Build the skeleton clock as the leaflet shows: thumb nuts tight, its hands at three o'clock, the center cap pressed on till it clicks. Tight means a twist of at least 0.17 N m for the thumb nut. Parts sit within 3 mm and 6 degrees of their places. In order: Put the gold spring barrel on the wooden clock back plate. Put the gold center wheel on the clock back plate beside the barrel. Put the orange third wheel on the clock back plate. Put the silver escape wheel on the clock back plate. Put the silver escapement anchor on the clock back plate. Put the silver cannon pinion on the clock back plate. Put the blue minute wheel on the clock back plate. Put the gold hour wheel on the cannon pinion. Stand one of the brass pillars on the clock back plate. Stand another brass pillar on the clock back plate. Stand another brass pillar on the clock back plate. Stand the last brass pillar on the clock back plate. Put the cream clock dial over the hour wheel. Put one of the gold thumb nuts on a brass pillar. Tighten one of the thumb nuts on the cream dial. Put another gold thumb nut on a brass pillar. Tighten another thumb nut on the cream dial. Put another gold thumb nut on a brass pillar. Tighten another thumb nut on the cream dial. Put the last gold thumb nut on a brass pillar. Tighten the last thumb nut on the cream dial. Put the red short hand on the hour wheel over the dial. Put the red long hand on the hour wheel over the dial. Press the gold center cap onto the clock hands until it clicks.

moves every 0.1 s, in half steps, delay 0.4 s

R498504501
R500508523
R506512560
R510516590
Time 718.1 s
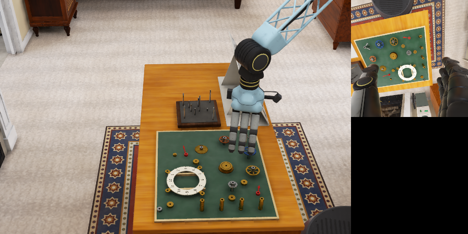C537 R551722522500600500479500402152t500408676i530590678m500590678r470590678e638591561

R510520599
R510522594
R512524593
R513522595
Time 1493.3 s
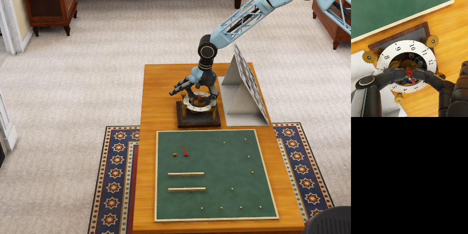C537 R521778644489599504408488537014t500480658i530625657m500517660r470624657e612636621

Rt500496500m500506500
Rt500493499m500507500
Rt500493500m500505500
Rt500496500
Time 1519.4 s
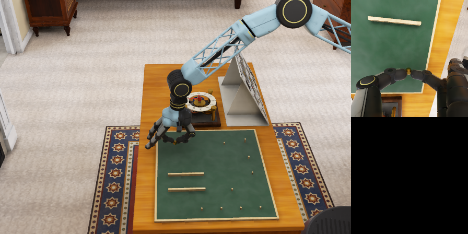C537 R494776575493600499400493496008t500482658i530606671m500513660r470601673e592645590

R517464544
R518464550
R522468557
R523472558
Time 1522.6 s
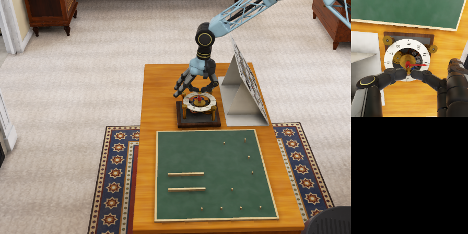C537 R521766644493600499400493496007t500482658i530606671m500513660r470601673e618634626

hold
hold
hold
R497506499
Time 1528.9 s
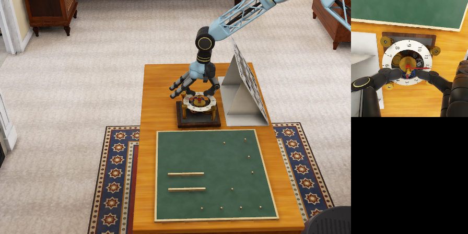C537 R521770644493600499400493496034t500470658i530622659m500528660r470624658e616636626

R498464501
R497462499
R496460498
R498470497
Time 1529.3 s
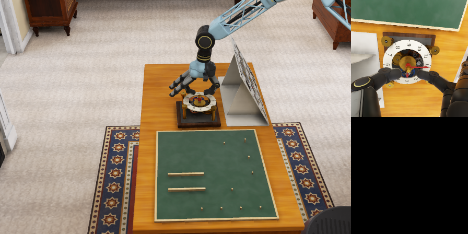C537 R521767644493600499400493496034t500470658i530625657m500528660r470624657e617634626

hold
hold
hold
hold
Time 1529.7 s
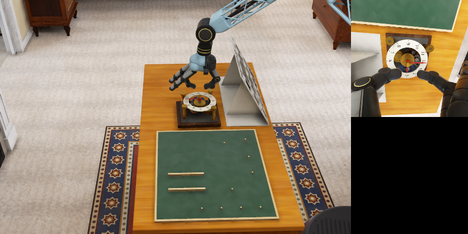C537 R521759644493600499400493496034t500470658i530625657m500528660r470624657e620630625

R495488499499500498500t500499500m500501500
R493472497501500497500t500495500m500505500
R490458492501500497500t500492502m500508502
R490456483500500496500t500489507m500511507e516472488
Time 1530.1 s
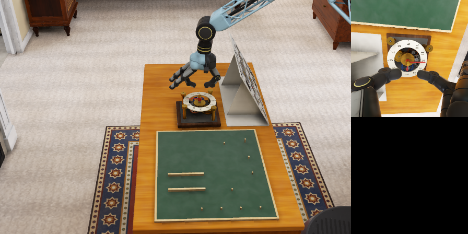C537 R521759644493600499400493496034t500470658i530625657m500528660r470624657e620630625

R486456476500500496500t500489511m500507509
R481456469500500496500t500488515m500510514
R477454458t500489511m500507509
R475456450500500496500t500489507m500512507
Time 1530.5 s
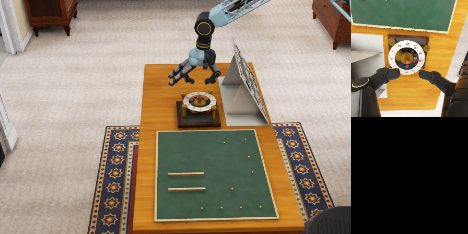C537 R520750641495600499400495496053t500461663i530625657m500537665r470624657e620627623

R475464447500500496500t500489502m500512503
R477470446500500496500t500489500m500513502
R480476447500500496500t500489499m500512500
R480482451t500489499m500512499
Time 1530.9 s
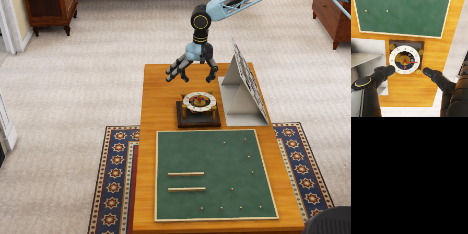C537 R516740632497600499400497496080t500446677i530625657m500550677r470624657e620624617

R482490455501500497500t500489499m500512499
R486494462t500489500m500511500
R493498476t500493500m500511500
Rt500487500m500511500
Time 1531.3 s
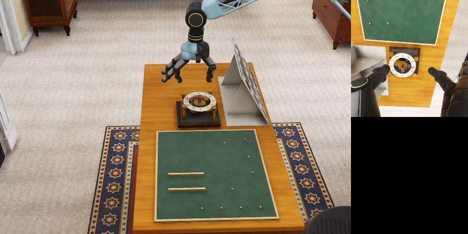C537 R513735622499600500400499496108t500433676i530625657m500565678r470624657e617623611

R498504501m500511500
Rt500486500m500511500
Rt500489500m500509500
Rt500492500
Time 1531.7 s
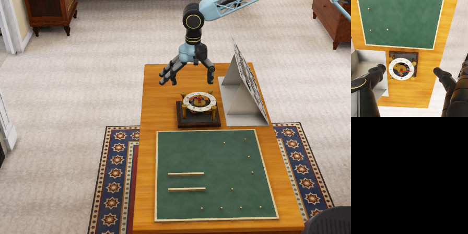C537 R512734618500600500400500496131t500423676i530625657m500578678r470624657e616622608

Rt500497500
Rt500499500
hold
hold
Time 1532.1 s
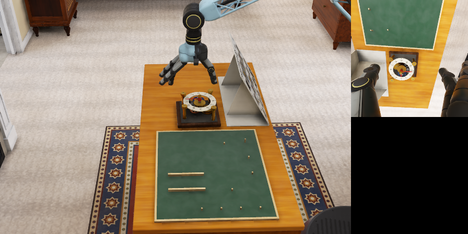C537 R512734618500600500400500496152t500408676i530625657m500591678r470624657e616622608

hold
hold
hold
hold
